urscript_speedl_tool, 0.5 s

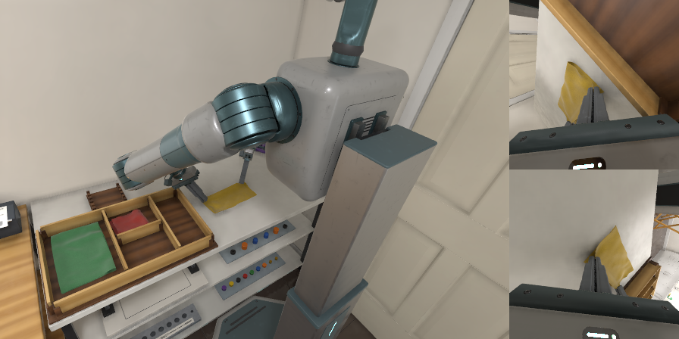R 38 842 1130, -14 79 -60, -2 -61 -79, 2. L -129 845 974, 61 79 2, -79 61 7, 2. Base. Camera 855, 7 56 83, 99 -12 0

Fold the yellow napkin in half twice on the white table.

speedl(in_tool([-0.005, 0.001, 0.000, 0.00, 0.00, 0.00]), a=5) # right
rq_move(255) # right
speedl(in_tool([0.001, 0.005, -0.002, 0.00, 0.00, 0.00]), a=5) # left
rq_move(255) # left
set_base([0.000, 0.000, 0.000])
